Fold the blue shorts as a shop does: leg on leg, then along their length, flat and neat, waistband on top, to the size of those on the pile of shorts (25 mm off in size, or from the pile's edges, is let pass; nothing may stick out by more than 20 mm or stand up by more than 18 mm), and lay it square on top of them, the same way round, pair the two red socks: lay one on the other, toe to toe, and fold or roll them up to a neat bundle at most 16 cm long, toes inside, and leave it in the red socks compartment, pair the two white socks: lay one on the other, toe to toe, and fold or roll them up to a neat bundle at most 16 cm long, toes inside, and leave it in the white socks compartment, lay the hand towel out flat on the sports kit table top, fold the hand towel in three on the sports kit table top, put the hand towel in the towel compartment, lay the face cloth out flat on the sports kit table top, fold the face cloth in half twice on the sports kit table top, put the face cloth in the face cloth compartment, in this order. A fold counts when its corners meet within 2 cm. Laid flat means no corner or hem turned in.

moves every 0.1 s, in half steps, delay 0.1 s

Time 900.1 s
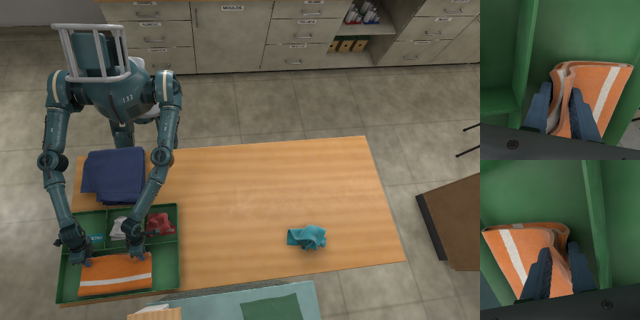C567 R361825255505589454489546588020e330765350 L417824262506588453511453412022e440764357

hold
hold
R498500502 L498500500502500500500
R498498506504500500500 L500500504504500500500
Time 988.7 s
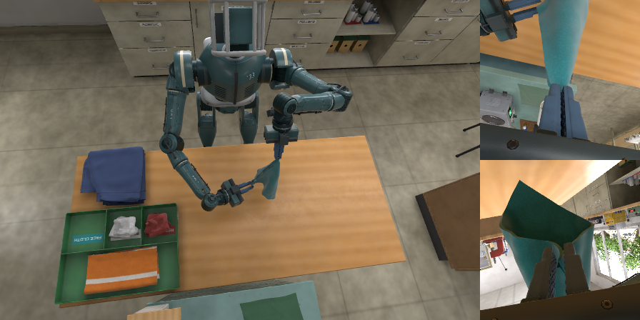C567 R537786337584530546452500588011e448763374 L554722345506589454599499512002e612705401

R497500508e488496499
R495500509
R495498507
hold
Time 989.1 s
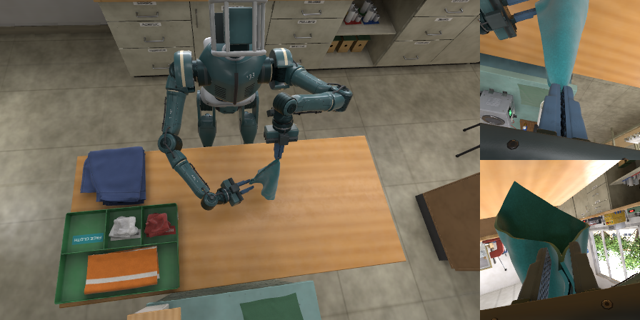C567 R537786339584530546452500588023e446762374 L554722345506589454599500512002e612705401

R500500502
hold
hold
hold
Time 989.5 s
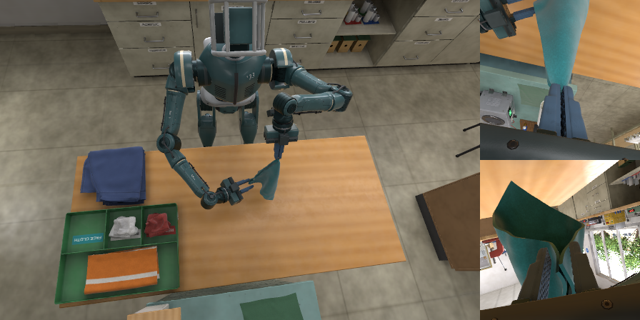C567 R537786339584530545452500588023e445762374 L554722345506589454599499512002e612705401

hold
hold
hold
hold
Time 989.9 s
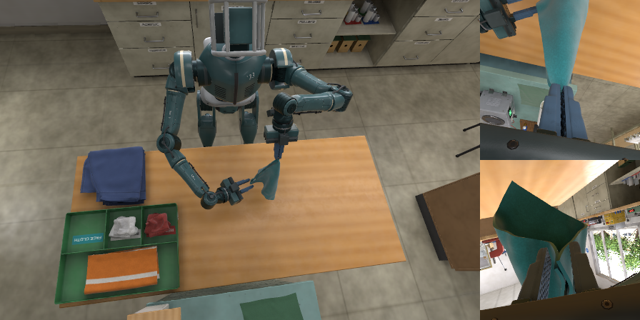C567 R537786339584530546452500588023e445762374 L554722345506589454599499512002e612705401

hold
hold
hold
hold
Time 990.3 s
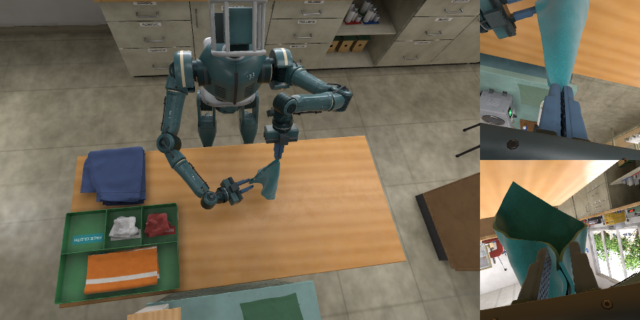C567 R537786339584530546452500588023e445762374 L554722345506589454599499512002e612705401

hold
hold
hold
hold
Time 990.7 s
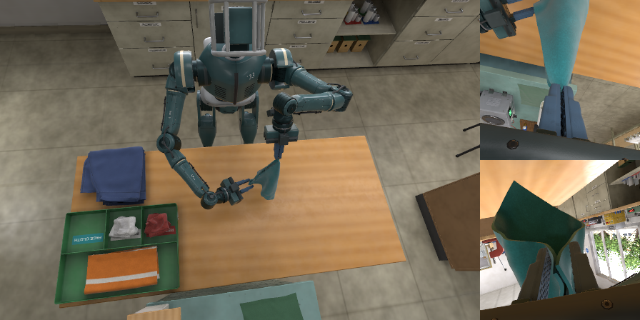C567 R537786339584530546452500588023e445762374 L554722345506589454599499512002e612705401

hold
hold
hold
hold
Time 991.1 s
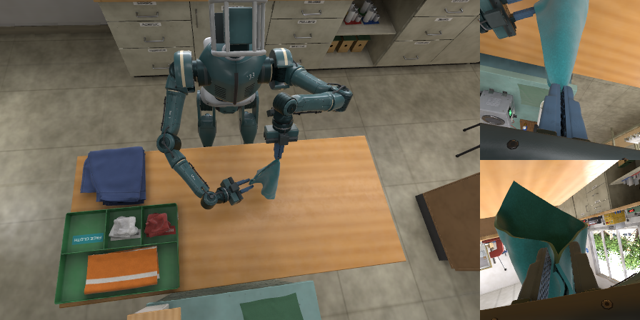C567 R537786339584530546452500588023e445762374 L554722345506589454599499512002e612705401

hold
R500502500500500500477
hold
R500502498
hold
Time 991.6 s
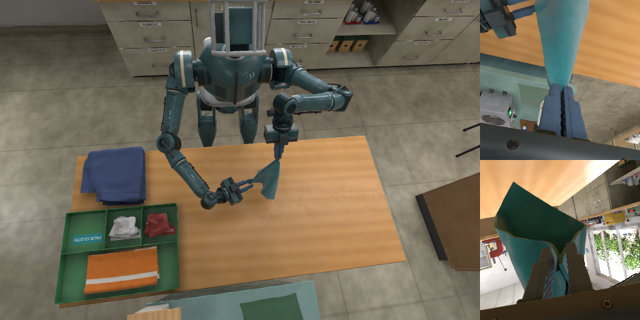C567 R537786339584530546452500588012e445762374 L554722345506589454599499512002e612705401

hold
hold
hold
hold
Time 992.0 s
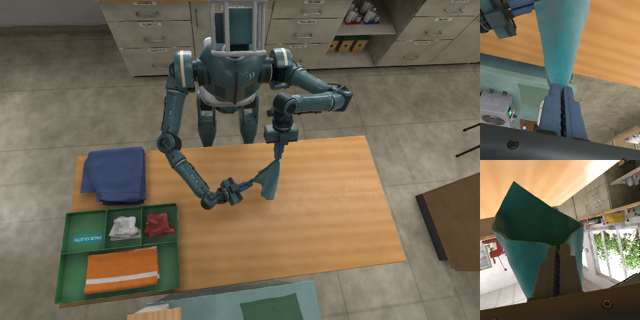C567 R537786339584530546452500588003e445762374 L554722345506589454599499512002e612705401

hold
hold
hold
hold
R486496498497502506500
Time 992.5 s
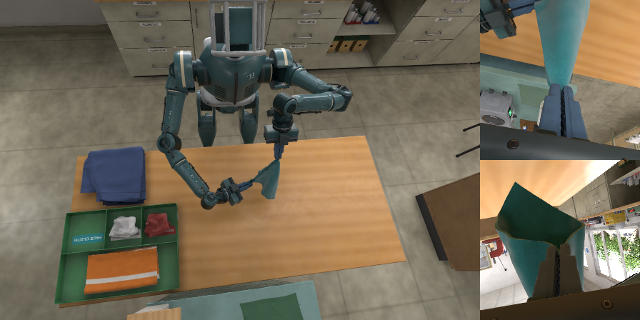C567 R537786339584530546452500588003e445762374 L554722345506589454599499512002e612705401

R474492497495506511500
R460486495492508515500
R454482494490510517500
R452480494490512519500
